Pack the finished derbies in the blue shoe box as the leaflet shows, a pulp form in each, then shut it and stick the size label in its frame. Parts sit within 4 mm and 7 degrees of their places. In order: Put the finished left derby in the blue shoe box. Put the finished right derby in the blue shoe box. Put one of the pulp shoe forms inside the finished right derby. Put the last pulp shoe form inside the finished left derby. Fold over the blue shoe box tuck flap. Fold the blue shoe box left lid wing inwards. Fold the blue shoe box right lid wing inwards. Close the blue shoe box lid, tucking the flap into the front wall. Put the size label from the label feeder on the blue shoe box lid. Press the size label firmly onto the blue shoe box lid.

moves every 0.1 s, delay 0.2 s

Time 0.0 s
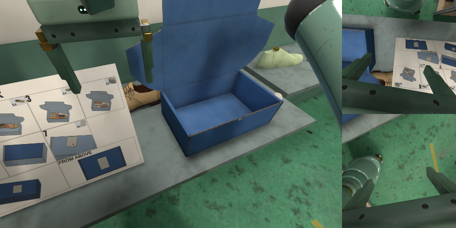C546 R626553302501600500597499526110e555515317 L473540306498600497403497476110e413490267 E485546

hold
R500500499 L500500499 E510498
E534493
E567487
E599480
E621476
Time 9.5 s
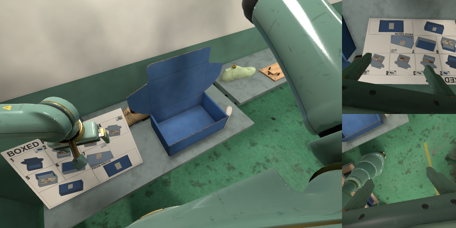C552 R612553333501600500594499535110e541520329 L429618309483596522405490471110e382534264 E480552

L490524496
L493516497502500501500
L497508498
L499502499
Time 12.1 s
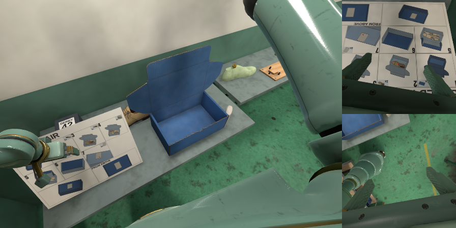C552 R611552334500600500592500540110e541518328 L397633307480594528405489472110e370543243 E480552

R495503513501484502500 L501460497499501500500
R495502513501484501500 L501466500497505499500e499479495
R495502513501484501500 L500473503494509499500
R495502513501484502500 L499478505492511499500
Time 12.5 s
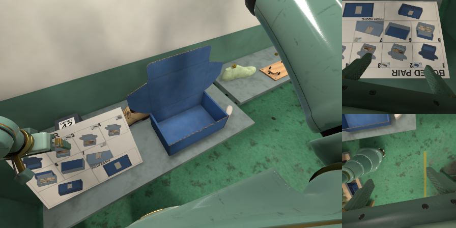C552 R609553340498600500581502559110e540516328 L398617305481594528405489472110e367535238 E480552

R495504513501484502500 L499482505491512498500
R495502513501484502500 L500481507492512498500
R495502513501485502500 L500483506492512498500
R495502513501485502500 L499483506492513498500
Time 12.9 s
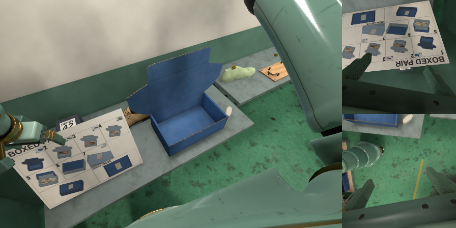C552 R607557346495600501564503577110e540516327 L397609307486597521401489488110e368531238 E480552

R495502513501484501500 L499482506492513498500
R495502512501484501500 L499482506492512498500
R495502512501484502500 L499483506491512498500
R495502513501484502500 L499483506491512498500
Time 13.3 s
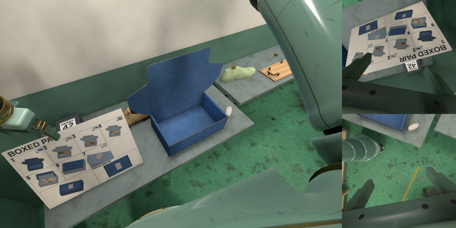C552 R605558352492600500545503589110e540514327 L397602311492599512401491508110e369527241 E480552

R495502513501485502500 L499485507492512498500
R495502512501485502500 L498488509495513499500
R495502512501484502500 L496492512498515500500
R496502512501484501500 L495495514500515500500
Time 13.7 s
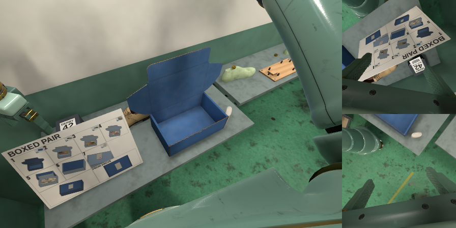C552 R602559358490599499523503597110e542512327 L396595314497600500404497527110e372524247 E480552

R496502512501484501500 L495496515500515500500
R495502512501485502500 L495496516501515500500
R495502513500484502500 L494497516501515501500
R495502513501484502500 L495496515500514501500
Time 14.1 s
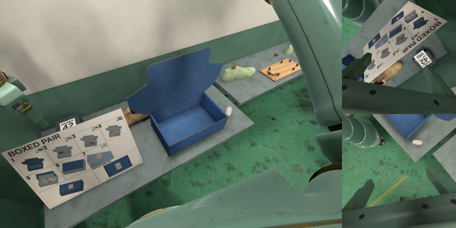C552 R600560364488599497499503600110e544511327 L395592320497600499412498547110e375525252 E480552

R496502512501485502500 L495496515500514500500
R496502512501485502500 L496496516500515500500
R496502512501485502500 L495497516501515500500
R496502512501485501500 L495497516501515500500
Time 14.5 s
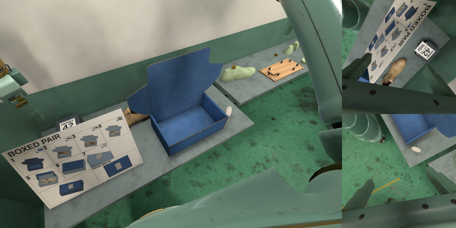C552 R597561369486599495479502598110e548510327 L393591326497600499422498563110e377527256 E480552

R496501510501487501500 L495496515500515501500
R497501507501491501500 L495496514500513501500
R498501504501494501500 L496497512501511500500
R499500502 L497497509501509500500
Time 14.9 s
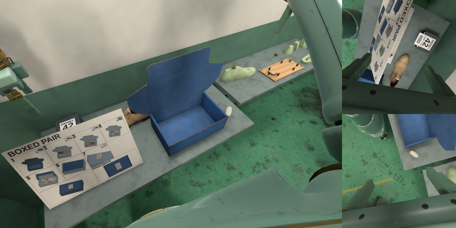C552 R595562375485599492456501590110e551510327 L390589334497600500441498580110e381529262 E480552

R500499500500499500500 L498498506500506500500
L499499503500503500500
hold
L500499500
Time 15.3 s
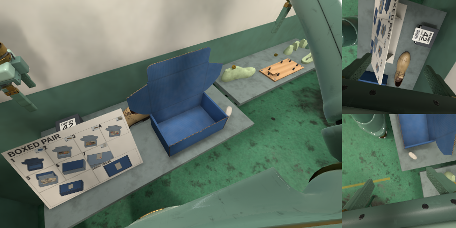C552 R594562376485599492451500587110e552511327 L389588338497600501452498588110e384530265 E480552

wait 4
R500499499
hold
hold
hold
B501499500
B503495501
B506490503
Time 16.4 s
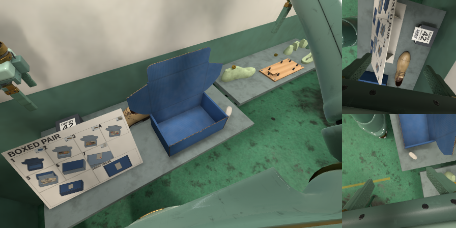C552 R594562376485599492451500587110e552510327 L389588339497600501453498588110e384530266 E480552

R502501501 B509485505
B512481506
B514476507
B517471509
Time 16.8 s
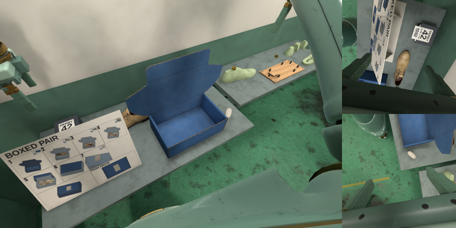C552 R594562376485599492451500587110e553510328 L389588339497600501453498588110e385530266 E480552

B520467510
B522464511
B523462512
B525459513
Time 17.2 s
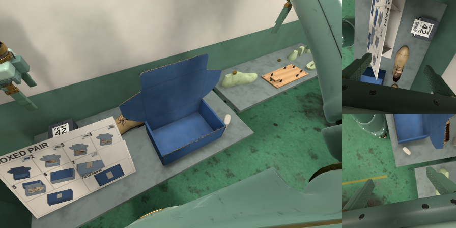C552 R594562376485599492451500587110e553510328 L389588339497600501453498588110e385530266 E480552

B526458513
B526457513
B526457513
B526457513
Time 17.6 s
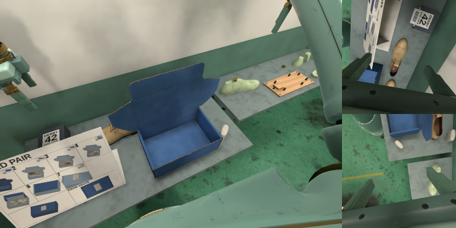C552 R594562376485599492451500587110e553510329 L389588339497600501453498588110e386530267 E480552

B525458512
B525460512
B523462511
B521465510
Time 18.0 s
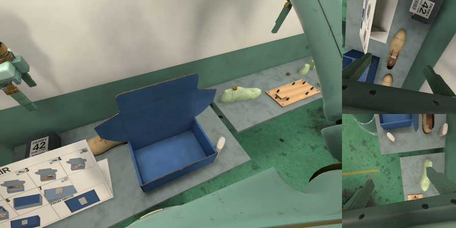C552 R594562376485599492451500587110e552510327 L389588339497600501453498588110e384530266 E480552

B519469510
B517473509
B514477507
B511482505
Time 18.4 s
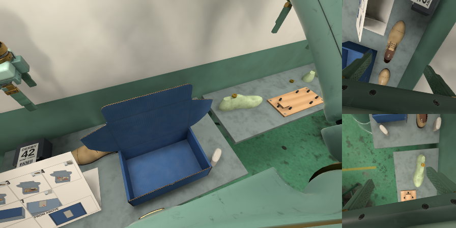C552 R594562376485599492451500587110e552510327 L389588339497600501453498588110e384530265 E480552

B507487504
B504492502
hold
hold
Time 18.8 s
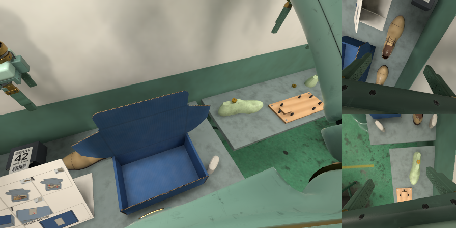C552 R594562376485598491451500587110e552510326 L389588339497600501453498588110e384530265 E480552

hold
hold
hold
hold
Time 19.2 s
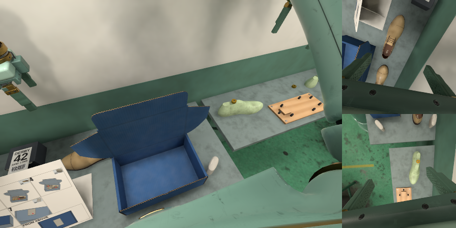C552 R594562376485599492451500587110e552510327 L389588339497600501453498588110e384530266 E480552

hold
hold
R500500499 L500500499
R500503500e499505501 L500503500e499507500
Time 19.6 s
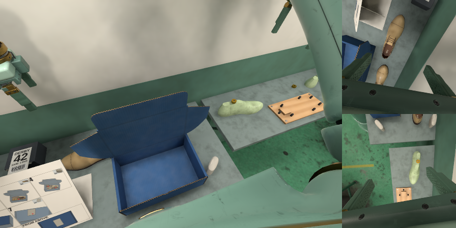C552 R594562376485599492451500587110e552510327 L389588339497600501453498588110e384530266 E480552

R500509500e499512501 L500509500e499516500
R500515500e499518501 L500515500e498524500
R500520499e499523502 L500520499e498528500
R500523499e498525503 L500523499e498530500
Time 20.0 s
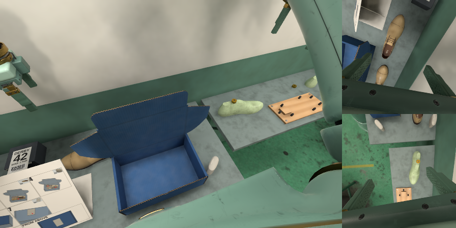C552 R594562376485599492451500587110e552511327 L389588339497600501453498588110e384532266 E480552

R500528499e497528504 L500528500e498532501
R500527500e497527503 L500527500e498531501
R500525500e498526503 L500525500e498529501
R500522500e498524502 L500523499e498527500
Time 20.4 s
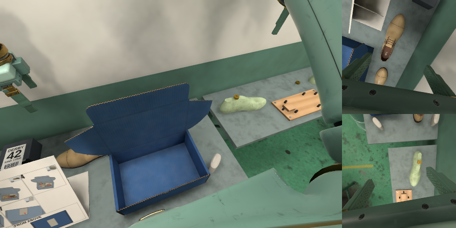C552 R595563376485599492451500587110e551514328 L389589338497600501453498588110e384536265 E480552

R500520499e498521502 L500521499e498524500
R500520499e498521502 L500520499e498523501
R500521499e498522503 L500521499e498524501
R500520500e498521503 L500520500e498523501
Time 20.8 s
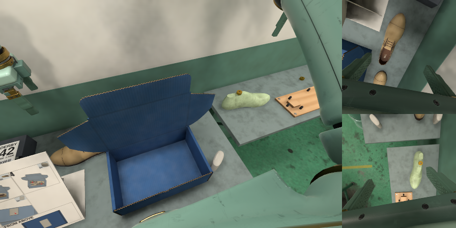C552 R595564375485599492451500587110e551514328 L390590337497600501453498588110e383538264 E480552

R500519500e498519502 L500518500e498521501
R500518499e499519502 L501518499e498521501
R500518499e498520503 L501519499e497522501
R500519499e498521503 L500519500e497522501
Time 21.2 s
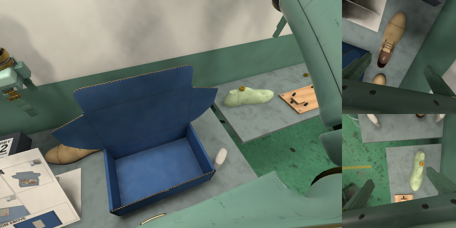C552 R596565373485599492451500587110e550514327 L390591336497600501453498588110e382539263 E480552

R500521500e498522503 L500520500e497524501
R500522500e498522504 L500521499e496525501
R500521499e497521504 L500521499e496524501
R501520499e497521504 L500521499e496523501
